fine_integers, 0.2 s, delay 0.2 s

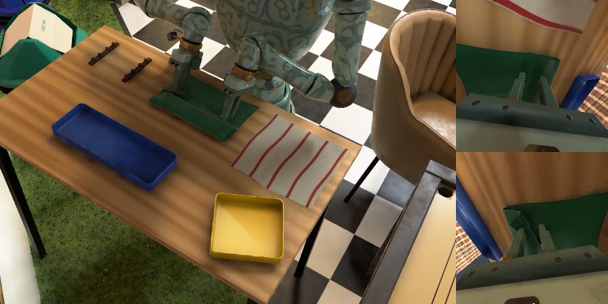R 362 -90 40, 46 1 -89, -89 0 -46, 28. L 360 100 40, 46 -1 -89, 89 0 46, 28. Base. Camera 1307 656 1127, -57 -33 -75, -57 82 7
36175,-8985,3988,-19527,19456,-4719,2830,35966,9975,4038,19550,19501,4554,2805,0,0,0

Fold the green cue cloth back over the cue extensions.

34463,-9024,3878,-20130,19960,-3823,3230,34291,10054,3926,20081,19997,3794,3205,0,1,0
